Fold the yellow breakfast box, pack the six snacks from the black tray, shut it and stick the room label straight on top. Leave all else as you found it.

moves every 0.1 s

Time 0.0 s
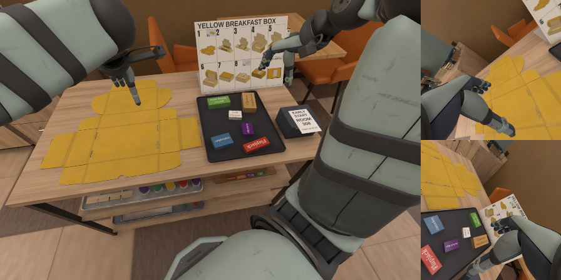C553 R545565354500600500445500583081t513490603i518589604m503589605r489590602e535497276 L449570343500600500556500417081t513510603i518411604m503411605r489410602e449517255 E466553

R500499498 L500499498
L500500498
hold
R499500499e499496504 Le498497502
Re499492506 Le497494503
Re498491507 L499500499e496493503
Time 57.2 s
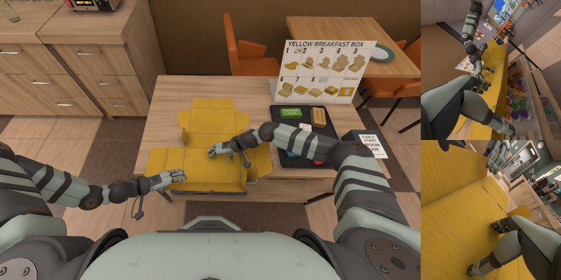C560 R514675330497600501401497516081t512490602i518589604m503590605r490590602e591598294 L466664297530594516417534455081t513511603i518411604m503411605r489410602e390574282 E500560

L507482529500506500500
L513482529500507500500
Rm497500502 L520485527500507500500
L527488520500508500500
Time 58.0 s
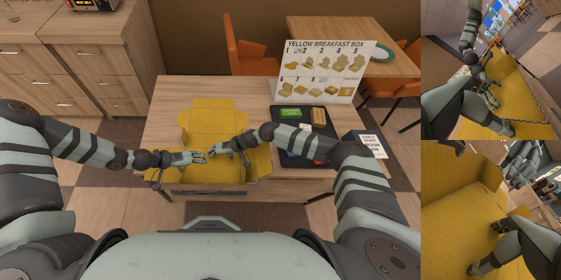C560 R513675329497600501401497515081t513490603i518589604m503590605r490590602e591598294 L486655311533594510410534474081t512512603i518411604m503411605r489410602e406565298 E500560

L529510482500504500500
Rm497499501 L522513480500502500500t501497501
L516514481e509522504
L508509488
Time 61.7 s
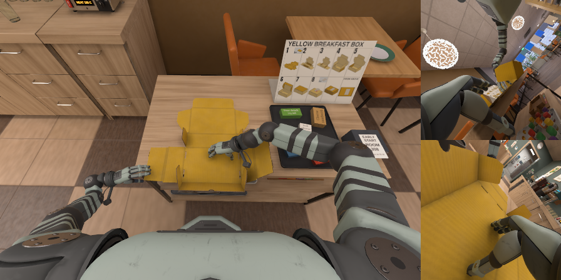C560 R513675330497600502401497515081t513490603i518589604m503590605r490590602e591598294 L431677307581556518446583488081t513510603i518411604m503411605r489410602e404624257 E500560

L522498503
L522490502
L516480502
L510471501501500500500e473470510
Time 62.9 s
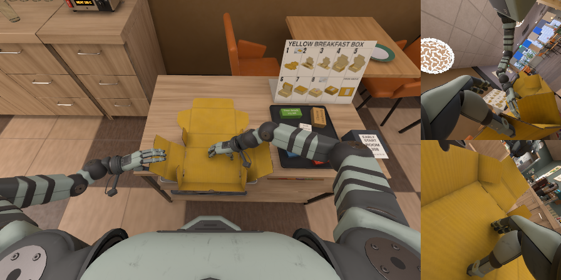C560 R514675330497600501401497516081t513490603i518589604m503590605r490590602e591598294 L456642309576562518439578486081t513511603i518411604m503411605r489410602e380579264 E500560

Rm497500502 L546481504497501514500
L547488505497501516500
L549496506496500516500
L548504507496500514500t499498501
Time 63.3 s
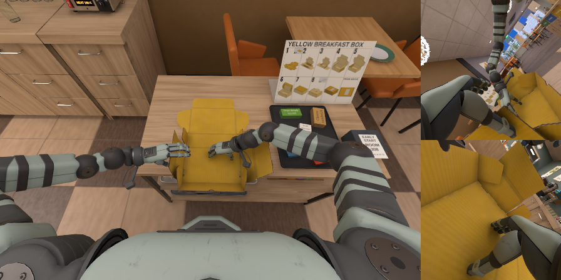C560 R513675330497600502401497516081t513490603i518589604m503590606r490590602e591599294 L475637310560579513423562483081t513512603i518411604m503411605r489410602e383570273 E500560

L544512506498500510500
L539518504499500505500t499497501
L533521503
Rm497500501 L527518502
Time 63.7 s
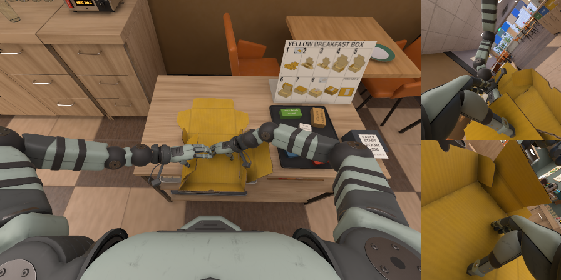C560 R513675330497600502401497516081t513491603i518589604m503590606r490590602e591598294 L492644312552585511417553482081t513511603i518411604m503411605r489410602e395573289 E500560

L515511501
L500501500
L481488499
L466480498501500498500e470484471
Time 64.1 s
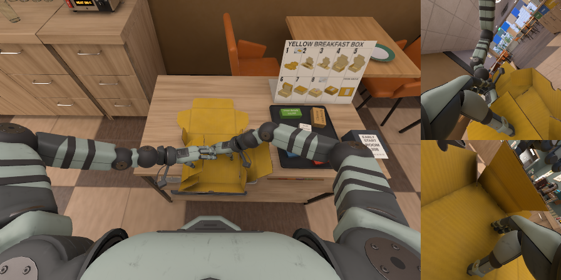C560 R513675329497600501401497516081t513491603i518589604m503590606r490590602e591598293 L493644311552585511417553481081t512510604i518411604m503411605r489410602e396573289 E500560

L460478497501500496500e468488462
Rm497500500 L459482496501500493500
L457490496502500489500
L455498496503500486500t501500500
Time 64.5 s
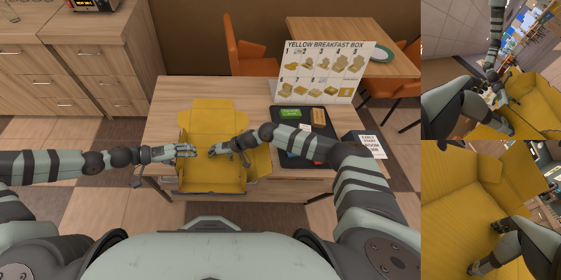C560 R513676330497600501401497516081t513491603i518589604m503590605r490590602e591599294 L475637310560579513423562483081t512509604i518411604m503411605r489410602e383570272 E500560

L456506496503500485500t501501500
L457512495503500485500
L459517495503500485500e499527490
Rm497499502 L460515497503500489500
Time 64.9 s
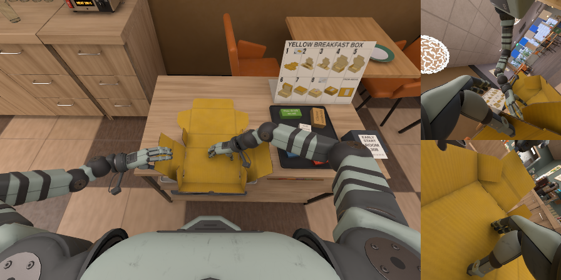C560 R513676330498600501401498516081t513491603i518589604m503590604r490590602e591599294 L457641308576562517439578486081t513510603i518411604m503411605r489410602e380578264 E500560

L459502505500500500500
L464486513498500510500
L477479515496501515500e489473474
L491477513496501517500e491478476
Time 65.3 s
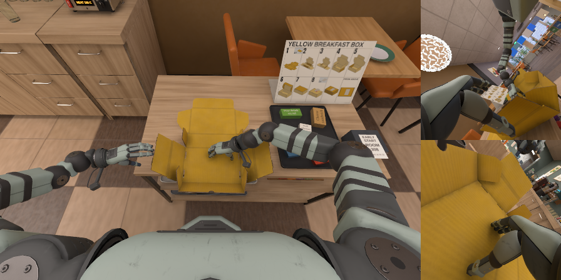C560 R514675330497600501401497516081t513490603i518589604m503590605r490590602e591598294 L442637312570570516432572485081t513510603i518411604m503411605r489410602e377573256 E500560

L506476512496501517500
L517477511496502517500
L521477511496502518500
L518479509497502516500
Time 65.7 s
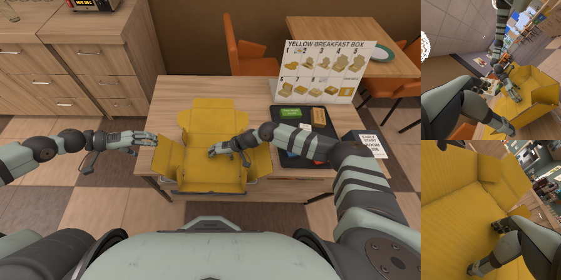C560 R513675330497600501401497516081t513490603i518589604m503590605r490590602e591598294 L446627317550586510416551483081t513510603i518411604m503411605r489410602e376566253 E500560

Rm498500502 L510488505498501509500
L503497502499500503500
L500500500
hold
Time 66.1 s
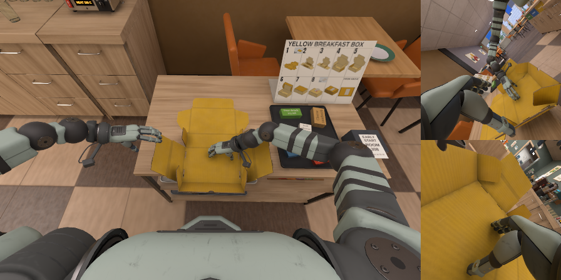C560 R513675330497600502401497516081t513491603i518589604m504590606r490590602e591598294 L448624318543590508412544483081t513510603i518411604m503411605r489410602e377563255 E500560

hold
hold
hold
Rm497499501
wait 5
Rm497499500
Rt500503500
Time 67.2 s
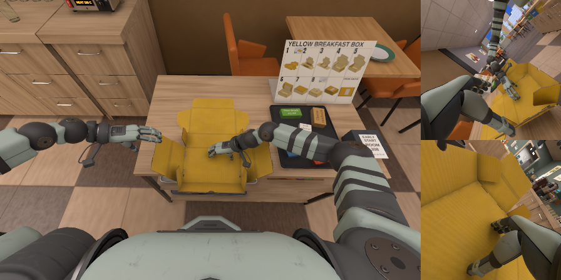C560 R513675330497600502401497516081t513491603i518589604m503590605r490590602e591598294 L448624318543590508412544483081t513510603i518411604m503411605r489410602e377563255 E500560

hold
hold
Rt500504501m497499502
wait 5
Rm497499502
hold
hold
Lt500501499i500499499m500499500
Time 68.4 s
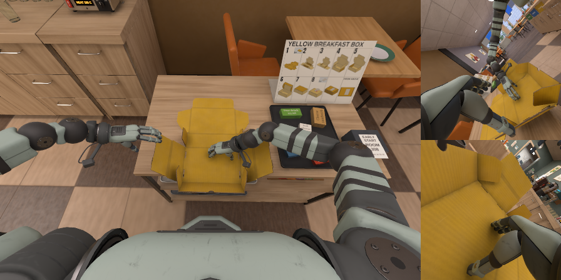C560 R513675330497600501401497516081t513491603i518589604m503590605r490590602e591598294 L448624318543590508412544483081t513510603i518411604m503411605r489410602e377563255 E500560

Rm498499502 Lt500506498i500493497m500496499r500499499
Lt499512493i500486492m500489494r500493496
Lt500516490i500483488m500484490r500485491
Lt499515489i500488491m500484489r501484489
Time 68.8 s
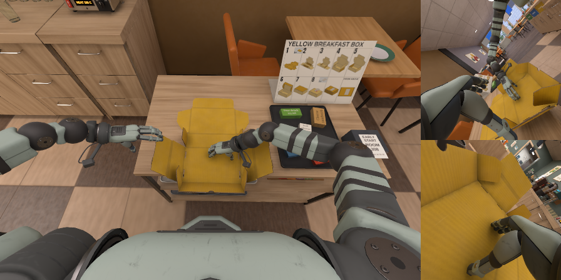C560 R513675330497600502401497516081t513491603i518589604m503590606r490590602e591598294 L448624318543590508412544483081t512522597i518398598m503400600r489403598e377563255 E500560

Lt499509492i500492492m500489492r501490493
Lm500494495r500493494
Lt499502498r500495496
Rm497499501 Lt501501499r500497497
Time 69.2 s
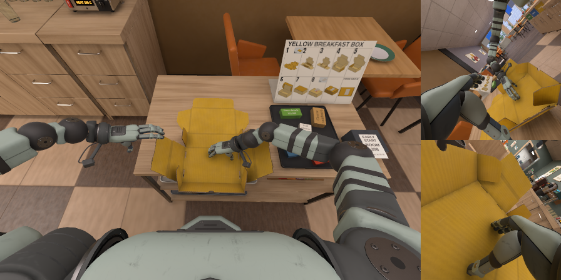C560 R513675330497600502401497516081t513491603i518589604m503590606r490590602e591598294 L448624318543590508412544483081t511531590i518390590m503389591r490390589e377563255 E500560

hold
L500497500
R503511499e493500501 L500493500e500494500
Re491497500 L501490500e500488501
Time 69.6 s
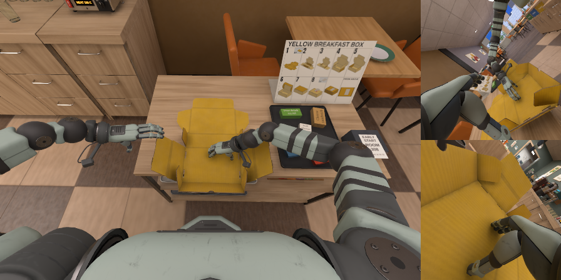C560 R513676330497600501401497516081t513491603i518589604m503590605r490590602e591599294 L448624318543590508412544483081t512531589i518390590m503389591r490389587e377563255 E500560

Re490495500 L501487501e500485502
Rt499504501e490495500 L500485501e500484501
Rm497499501e489494500 L500483500e500482500
R503511498e488493499 L500481500e500481500
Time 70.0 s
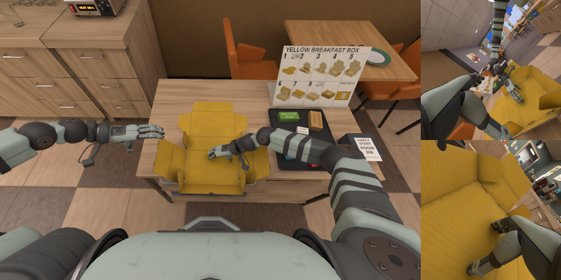C560 R513683330497600501401497516081t513490603i518589604m504590605r490590602e588602293 L448624318543590508412544483081t513531589i518390590m503389591r490389587e377563255 E500560

Re487493499 L500481500e500480501
Rt499504500e487493499 L500481501e500480501
Re487493500 L501481501e500482501
Re487494499 L501484500e500484500
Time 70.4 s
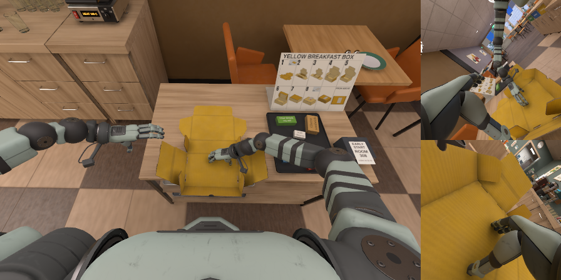C560 R514692330497600501401497516081t513491602i518589604m503590605r490590602e585606293 L448624318543590508412544483081t512531589i518390590m503389591r490389587e377563255 E500560

Re488496499 L501487500e500486500
R502510498t499503501e490498499 L500490501e500489500
Re492500499 L500492501e500493500
Rm497498502
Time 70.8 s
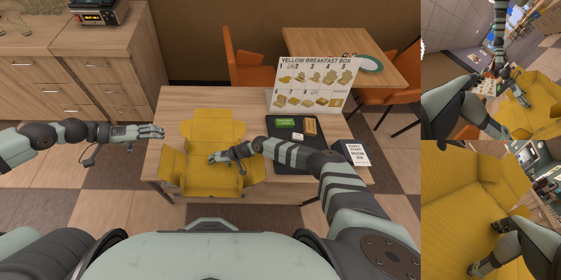C560 R513697330497600501401497516081t513490602i518589604m503590605r490590602e582609292 L448624318543590508412544483081t512531589i518390590m503389591r490389587e377563255 E500560

hold
hold
hold
R503499499 L505505506496494503500
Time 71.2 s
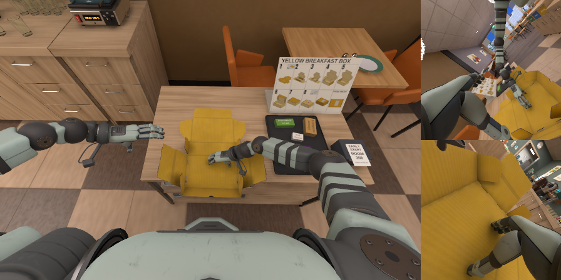C560 R513697330497600501401497516081t512491603i518589604m503590605r490590602e582609292 L448625318543590508412543482081t512531589i518390590m503389591r490389587e377563255 E500560

R500490499 L510511511492488505500
R487489501t500500501m499498501 L513512512491486506500
R475494500t500497500m502500499 L512511510491485507500
R473501499m502501499 L511510509491485507500
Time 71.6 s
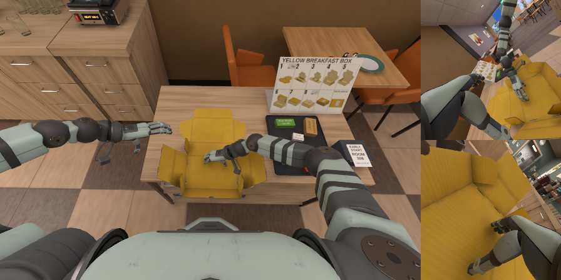C560 R506694328500600500401500516081t512491603i518589604m502589606r490590602e580607293 L453630322532595503415530457081t512531589i518390590m503389591r490389587e379561260 E500560

R477506499t501498500m502501499 L512511510491486506500
R488513500 L512512511491486506500
R497516500e486511497 L512512512491485507500
R503514498 L512512513491485507500
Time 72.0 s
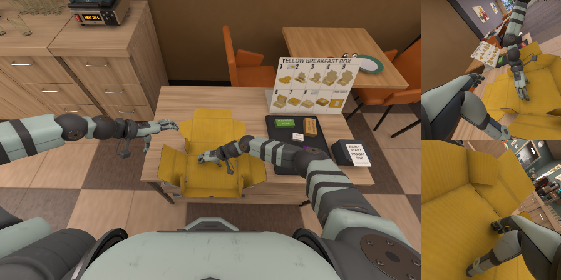C560 R501697330497600501401497516081t513489603i518589604m505588604r490590602e573610295 L458635328523597495424515436081t512531589i518390590m503389591r490389587e384558271 E500560

L511512515492486507500
R504512498m498503501 L511514515491486507500
L511514515491485506500
Rm498504502 L511513514491486506500
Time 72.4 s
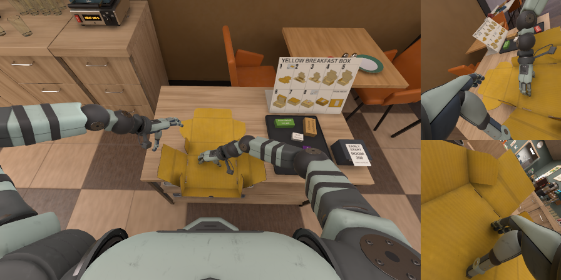C560 R501697331497600501401497516081t513488603i518589604m504587604r490590602e572610295 L462641334516598486440498420081t512531589i518390590m503389591r490389587e392555284 E500560

L511512513491486507500
Rt500502501m498505502 L511512513491486507500
Rm497506502 L510513513491485506500
L509513513491485506500
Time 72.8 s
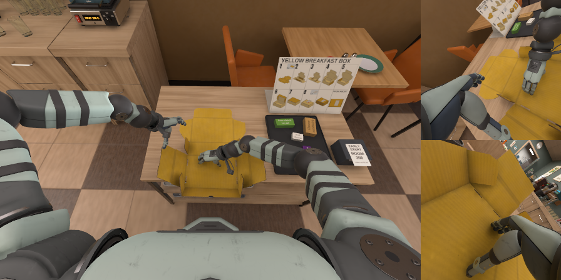C560 R501697331496600502401496516081t513489603i518589604m504588605r490590602e572610295 L466647339511596475459481411081t512531589i518390590m503389591r490389587e404554295 E500560

Rm497506501 L509513513491486507500e530505521
Rm496506501 L510513513491486507500
L509514513490485506500
Rm496507500 L509516514490486506500
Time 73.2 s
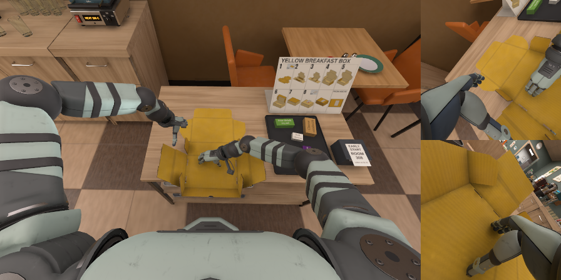C560 R501697331496600502401496516081t513489603i518589604m504588606r490590602e572611295 L470653345508592463482465408081t512531589i518390590m503389591r490389587e418556304 E500560

L509520514490487506500
L509530514489490506500
R503513498m495508500 L507540513488493504500
L506544510488496502500
